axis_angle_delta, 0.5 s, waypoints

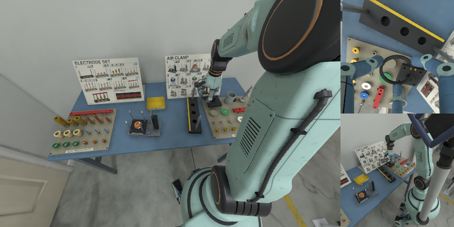R 369 -192 1056, 0 -1 -100, 87 -49 0, 54, tips 0 -34 147, 29 17 146, -32 18 146. Base. Head -24 54. Camera 39 181 1520, 53 -24 -81, -41 -91 0

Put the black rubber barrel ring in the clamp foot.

position: 4.8 19.9 2.0; rotation: 0.05 0.01 -1.00 14.5; gripper: 3.9; thumb: 0.0 0.8 -0.2; index: -0.9 -0.6 -0.2; middle: 1.1 -0.8 -0.3
base: 0.0 0.0 0.0
